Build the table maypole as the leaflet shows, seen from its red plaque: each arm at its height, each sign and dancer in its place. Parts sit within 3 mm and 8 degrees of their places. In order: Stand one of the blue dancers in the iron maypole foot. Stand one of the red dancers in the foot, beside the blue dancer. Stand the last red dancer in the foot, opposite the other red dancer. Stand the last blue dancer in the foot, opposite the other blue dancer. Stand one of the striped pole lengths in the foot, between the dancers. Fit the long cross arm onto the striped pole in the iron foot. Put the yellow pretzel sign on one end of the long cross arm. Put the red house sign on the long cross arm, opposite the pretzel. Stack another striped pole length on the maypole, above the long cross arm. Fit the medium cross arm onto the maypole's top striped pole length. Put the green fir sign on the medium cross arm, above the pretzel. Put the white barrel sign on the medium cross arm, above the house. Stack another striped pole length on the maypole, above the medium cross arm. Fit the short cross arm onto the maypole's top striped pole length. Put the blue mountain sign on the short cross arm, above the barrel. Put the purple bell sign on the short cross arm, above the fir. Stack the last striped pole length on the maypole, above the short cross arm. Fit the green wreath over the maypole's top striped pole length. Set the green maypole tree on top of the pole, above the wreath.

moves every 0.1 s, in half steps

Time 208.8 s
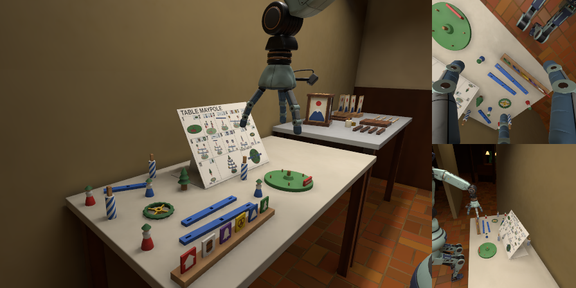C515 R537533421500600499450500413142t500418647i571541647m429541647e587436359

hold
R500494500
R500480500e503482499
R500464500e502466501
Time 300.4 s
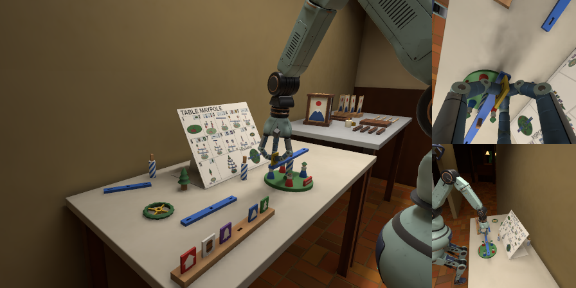C515 R548571460497600503429495571004t500487633i507504632m493505632e573440409

Rt500501499i499499499m501499499
Rt500499500i501501500m499501500
Rt500497500i503502500m497502500
Rt500495500i505503500m495503500
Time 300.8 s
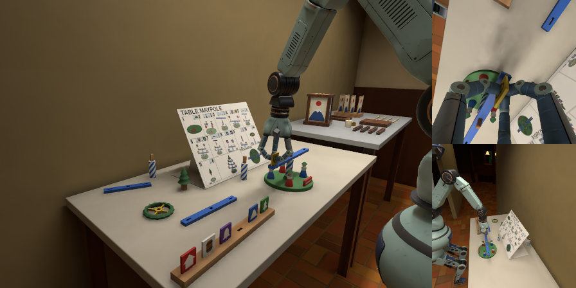C515 R548571460497600503429495571006t500485633i508505633m492506632e573440409

Rt500485501i516509500m484508500
Rt500489500i513507500m487507500
Rt500495499m491505500
Rt500501499
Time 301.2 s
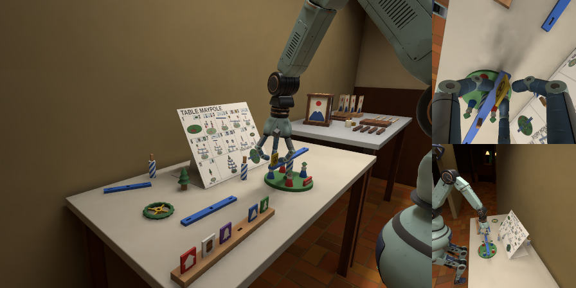C515 R548571460497600503429495571034t500474633i521512632m479512632e573440409

Rm499500500
hold
hold
R500496500
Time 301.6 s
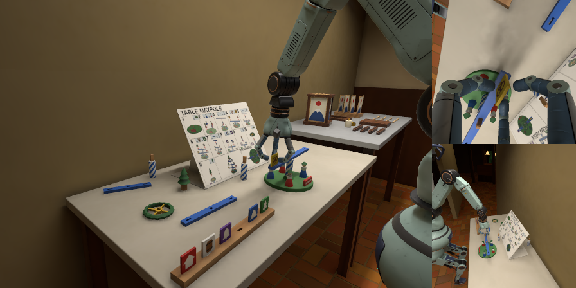C515 R548571460497600503429495571034t500475632i522513632m478512632e573440409

R501470498
R497446495
R486438476
R472444456498498499500
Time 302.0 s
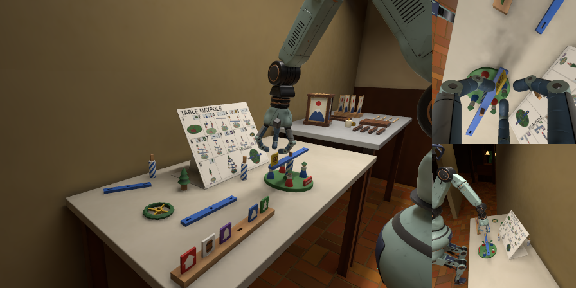C515 R546562457496600504429495571034t500475632i522513632m478512632e575435403

R457472433
R445498416499498498500
R439512408
R441518408498498499500
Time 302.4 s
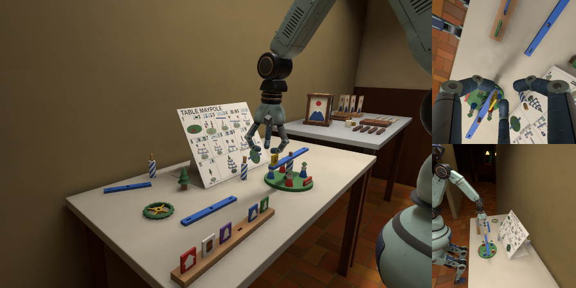C515 R536559440498600503428496570034t500475632i522513632m478512632e574431394

R442522406498496501500
R443524409
R443524409498498499500
R441524408496498499500
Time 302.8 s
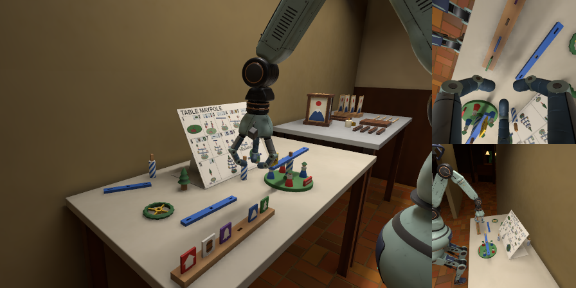C515 R523564420499600503427497568034t500475632i522513632m478512632e568432389

R443524409
R443524409498496501500
R442524406
R441524408498498499500
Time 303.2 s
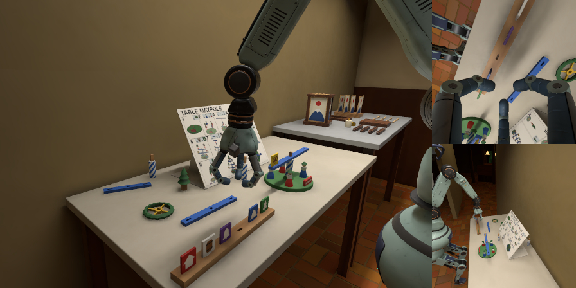C515 R511569400499600502425498566034t500475632i522513632m478512632e559435384

R441524410496498499500
R441524408
R443524409498498501500
R443524411498496501500
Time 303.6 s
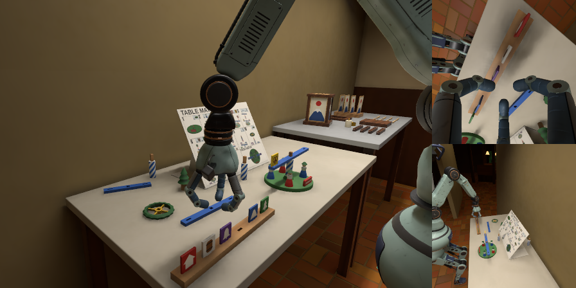C515 R498574381500600501424499565034t500475632i522513632m478512632e548440377

R445522411
R447522416498498499500
R457518433498498499500
R470512455
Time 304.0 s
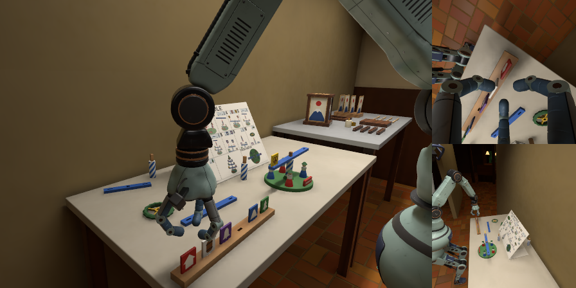C515 R488579363501600501423500564034t500475632i522513632m478512632e539447369

R485506478
R496502493
hold
hold
